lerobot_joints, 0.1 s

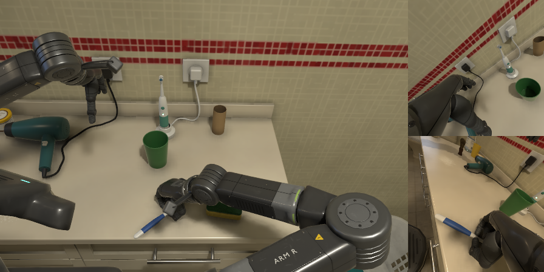R joints -39 113 36 133 89 -32 21, 377 -186 -3, -12 12 -99, 74 67 0, 0, tips 18 35 105, 19 56 107, 6 44 67, -10 41 60, -21 40 54. L joints 115 12 -72 82 -111 100 -115, 547 -6 238, 0 0 -100, -100 0 0, 96, tips 15 12 123, 21 -106 124, 4 -106 125, -13 -107 122, -28 -104 102. Torso joints 204. Camera -95 -243 759, 71 -4 -70, -2 -100 4
{"right_j1.pos": -39.4, "right_j2.pos": 113.2, "right_j3.pos": 36.4, "right_j4.pos": 132.7, "right_j5.pos": 89.5, "right_j6.pos": -32.2, "right_j7.pos": 21.1, "right_grip.pos": 0, "right_thumb_x.pos": 17.8, "right_thumb_y.pos": 35.1, "right_thumb_z.pos": 105.4, "right_index_x.pos": 18.7, "right_index_y.pos": 55.5, "right_index_z.pos": 107.4, "right_middle_x.pos": 6.4, "right_middle_y.pos": 43.7, "right_middle_z.pos": 66.9, "right_ring_x.pos": -9.8, "right_ring_y.pos": 41.1, "right_ring_z.pos": 59.8, "right_little_x.pos": -21.4, "right_little_y.pos": 40.3, "right_little_z.pos": 54.2, "left_j1.pos": 115.3, "left_j2.pos": 12.2, "left_j3.pos": -72.1, "left_j4.pos": 82.3, "left_j5.pos": -110.8, "left_j6.pos": 100.3, "left_j7.pos": -114.8, "left_grip.pos": 100, "left_thumb_x.pos": 15.0, "left_thumb_y.pos": 12.0, "left_thumb_z.pos": 123.1, "left_index_x.pos": 21.1, "left_index_y.pos": -105.6, "left_index_z.pos": 124.2, "left_middle_x.pos": 4.0, "left_middle_y.pos": -106.2, "left_middle_z.pos": 125.3, "left_ring_x.pos": -12.6, "left_ring_y.pos": -106.9, "left_ring_z.pos": 121.5, "left_little_x.pos": -28.2, "left_little_y.pos": -104.4, "left_little_z.pos": 102.2, "t1.pos": 203.5}

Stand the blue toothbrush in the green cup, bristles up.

{"right_j1.pos": -35.5, "right_j2.pos": 112.1, "right_j3.pos": 37.7, "right_j4.pos": 133.8, "right_j5.pos": 91.6, "right_j6.pos": -34.5, "right_j7.pos": 18.2, "right_grip.pos": 0, "right_thumb_x.pos": 17.8, "right_thumb_y.pos": 37.3, "right_thumb_z.pos": 104.4, "right_index_x.pos": 19.7, "right_index_y.pos": 51.5, "right_index_z.pos": 105.4, "right_middle_x.pos": 6.3, "right_middle_y.pos": 43.7, "right_middle_z.pos": 67.3, "right_ring_x.pos": -10.0, "right_ring_y.pos": 40.8, "right_ring_z.pos": 59.7, "right_little_x.pos": -21.0, "right_little_y.pos": 40.3, "right_little_z.pos": 54.1, "left_j1.pos": 115.4, "left_j2.pos": 12.3, "left_j3.pos": -72.1, "left_j4.pos": 82.4, "left_j5.pos": -110.8, "left_j6.pos": 100.4, "left_j7.pos": -114.8, "left_grip.pos": 100, "left_thumb_x.pos": 15.0, "left_thumb_y.pos": 12.0, "left_thumb_z.pos": 123.1, "left_index_x.pos": 21.1, "left_index_y.pos": -105.6, "left_index_z.pos": 124.2, "left_middle_x.pos": 4.0, "left_middle_y.pos": -106.2, "left_middle_z.pos": 125.3, "left_ring_x.pos": -12.6, "left_ring_y.pos": -106.9, "left_ring_z.pos": 121.5, "left_little_x.pos": -28.2, "left_little_y.pos": -104.4, "left_little_z.pos": 102.2, "t1.pos": 203.6}
